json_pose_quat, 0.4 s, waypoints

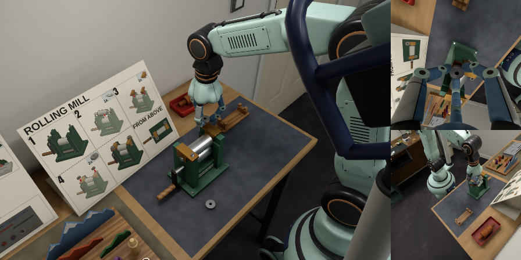R 404 -20 187, 1 0 -100, -96 29 -1, 24, tips 0 -18 146, 19 11 146, -17 10 146. Base. Camera 47 519 820, 40 -56 -73, -81 -59 0
{"arm": {"position": [0.404, -0.020, 0.187], "rotation": [0.004, -0.596, 0.803, -0.002], "gripper": 0.024, "thumb": [0.000, -0.018, 0.146], "index": [0.019, 0.011, 0.146], "middle": [-0.017, 0.010, 0.146]}, "base": [0.000, 0.000, 0.000]}

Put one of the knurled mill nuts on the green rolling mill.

{"arm": {"position": [0.404, -0.019, 0.181], "gripper": 0.009, "thumb": [0.000, -0.008, 0.142], "index": [0.006, 0.003, 0.139], "middle": [-0.005, 0.003, 0.140]}, "base": [-0.001, 0.000, 0.000]}
